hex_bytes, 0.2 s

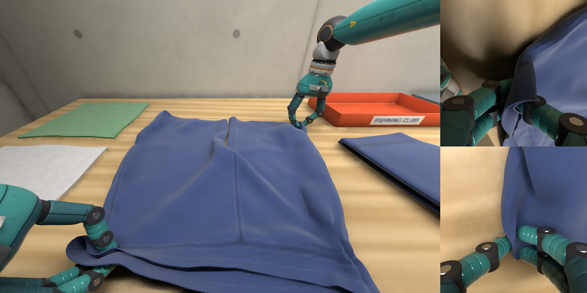R 259 241 479, -6 100 0, -99 -6 14, 6, tips 0 -11 146, 12 12 147, -12 12 147. L -145 225 89, 35 88 31, 18 -39 90, 0, tips 0 7 146, 12 -3 147, -12 -5 147. Base. Head -21 35. Camera 259, 0 57 82, 100 0 0

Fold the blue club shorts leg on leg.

8087F4822800800800FFF8008228028007E08018007D7802800800800800800800FFF800800800800800800800800800800800800800800
